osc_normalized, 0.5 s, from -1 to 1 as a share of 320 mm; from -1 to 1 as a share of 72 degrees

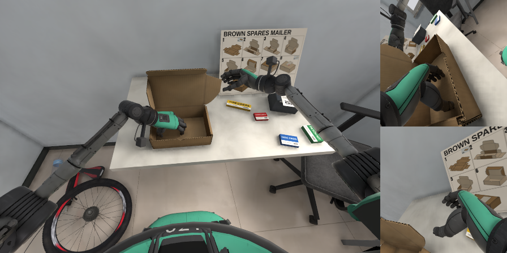R 640 -210 138, 13 88 -45, 99 -14 0, 70, tips 15 5 125, 21 90 126, 4 89 125, -12 89 122, -28 91 108. L 468 38 18, 18 0 -98, -11 99 -2, 72, tips 14 -3 124, 21 -89 125, 4 -89 125, -13 -90 122, -27 -90 109. Base. Head -5 48. Camera 116 -7 536, 59 -6 -80, -9 -100 1

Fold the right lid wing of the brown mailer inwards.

[0.006, 0.000, -0.003, 0.000, 0.000, 0.000, -0.45, 0.000, 0.000, 0.000, 0.000, 0.000, 0.000, 0.000, 0.000, 0.000, 0.000, 0.000, 0.000, 0.000, 0.000, 0.000, 0.000, 0.000, 0.000, 0.000, 0.000, 0.000, -0.16, 0.000, -0.011, 0.000, -0.001, 0.009, -0.001, 0.000, 0.007, -0.001, 0.000, 0.000, 0.000, 0.000, 0.000, 0.000, 0.000, 0.000, 0.000, 0.000, 0.000]
